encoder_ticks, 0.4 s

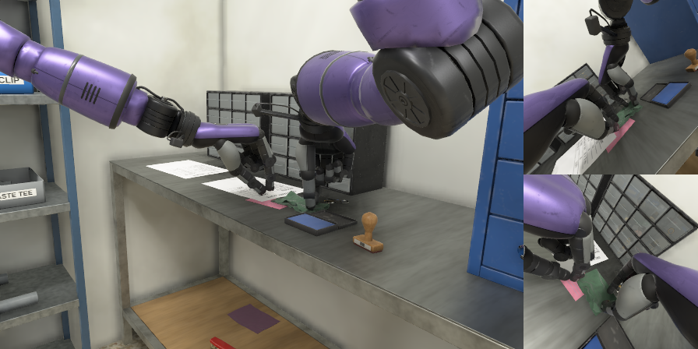R joints 5 37 -18 98 14 -60 40, 709 -526 907, 1 0 -100, 97 -25 1, 8, tips 27 60 217, 27 111 219, 11 76 128, -17 71 114, -37 68 103. L joints 55 -9 -101 50 -32 -5 99, 718 -387 939, 22 -43 -88, -41 77 -48, 0, tips 26 -72 218, 37 -94 220, 3 -77 130, -18 -71 116, -37 -69 104. Torso joints 793. Camera -349 -502 1207, 97 11 -22, 11 -99 1
2110,2470,1844,3168,2204,1366,2506,8,27,60,217,27,111,219,11,76,128,-17,71,114,-37,68,103,2669,1946,904,2615,1678,1989,3171,0,26,-72,218,37,-94,220,3,-77,130,-18,-71,116,-37,-69,104,793

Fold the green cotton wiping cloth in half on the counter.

2109,2469,1843,3165,2203,1370,2505,9,26,59,218,27,111,219,11,76,128,-17,71,113,-37,69,102,2631,1900,954,2529,1635,2023,3148,0,27,-79,216,37,-90,218,3,-75,120,-18,-71,107,-36,-70,97,792
